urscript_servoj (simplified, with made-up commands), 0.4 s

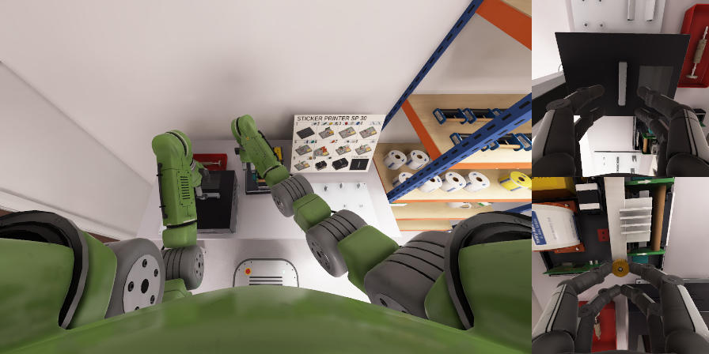R joints -30 35 18 42 141 117 -11, 570 79 112, 0 0 -100, -100 -2 0, 19, tips 18 -17 146, 18 18 146, -18 6 145, -18 -6 145. L joints 9 -39 83 71 115 153 -74, 409 253 202, 0 0 -100, 100 0 0, 46, tips 18 31 147, 18 -31 147, -18 -31 146, -18 31 147. Torso joints 848. Base. Head 0 60. Camera 100 2 827, 50 0 -87, 0 -100 0
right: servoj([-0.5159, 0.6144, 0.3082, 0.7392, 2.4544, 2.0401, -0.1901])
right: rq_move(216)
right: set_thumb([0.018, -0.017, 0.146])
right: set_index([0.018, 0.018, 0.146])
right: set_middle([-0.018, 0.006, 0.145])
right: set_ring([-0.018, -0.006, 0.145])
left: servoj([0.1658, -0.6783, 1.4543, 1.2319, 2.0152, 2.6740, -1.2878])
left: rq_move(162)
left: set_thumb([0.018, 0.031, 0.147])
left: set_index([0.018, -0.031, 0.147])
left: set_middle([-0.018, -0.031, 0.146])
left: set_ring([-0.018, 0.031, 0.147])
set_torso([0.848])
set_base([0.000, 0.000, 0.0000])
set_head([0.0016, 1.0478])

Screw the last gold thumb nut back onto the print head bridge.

right: servoj([-0.5124, 0.6521, 0.2654, 0.7347, 2.4595, 2.0306, 0.0599])
right: rq_move(246)
right: set_thumb([0.018, -0.008, 0.142])
right: set_index([0.018, 0.005, 0.141])
right: set_middle([-0.018, -0.006, 0.140])
right: set_ring([-0.018, 0.006, 0.140])
left: rq_move(161)
left: set_thumb([0.018, 0.030, 0.147])
left: set_index([0.018, -0.031, 0.146])
left: set_middle([-0.018, -0.032, 0.146])
left: set_ring([-0.018, 0.032, 0.147])
